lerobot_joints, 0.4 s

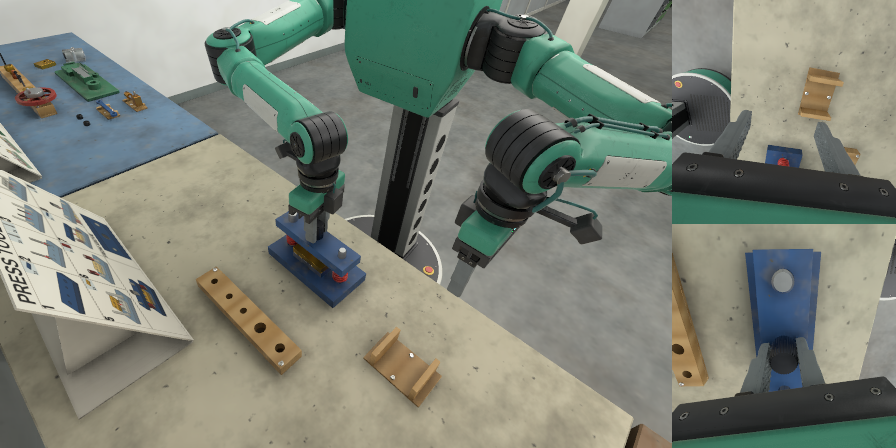R joints 84 -1 -87 72 -97 90 159, 599 132 113, 0 1 -100, -100 -7 0, 28. L joints 81 62 -69 96 87 -103 117, 591 420 212, 0 0 -100, 100 -10 0, 72. Torso joints 681. Camera 997 453 631, -59 -41 -70, -61 79 6
{"right_j1.pos": 84.1, "right_j2.pos": -1.5, "right_j3.pos": -87.4, "right_j4.pos": 71.8, "right_j5.pos": -96.6, "right_j6.pos": 90.2, "right_j7.pos": 159.1, "right_grip.pos": 25, "left_j1.pos": 81.3, "left_j2.pos": 62.3, "left_j3.pos": -69.0, "left_j4.pos": 96.2, "left_j5.pos": 87.0, "left_j6.pos": -103.3, "left_j7.pos": 117.1, "left_grip.pos": 65, "t1.pos": 681.4}

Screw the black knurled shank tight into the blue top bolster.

{"right_j1.pos": 84.1, "right_j2.pos": -1.7, "right_j3.pos": -87.5, "right_j4.pos": 71.6, "right_j5.pos": -96.6, "right_j6.pos": 90.3, "right_j7.pos": 159.3, "right_grip.pos": 39, "left_j1.pos": 81.3, "left_j2.pos": 62.3, "left_j3.pos": -69.0, "left_j4.pos": 96.2, "left_j5.pos": 87.0, "left_j6.pos": -103.3, "left_j7.pos": 117.1, "left_grip.pos": 65, "t1.pos": 681.4}
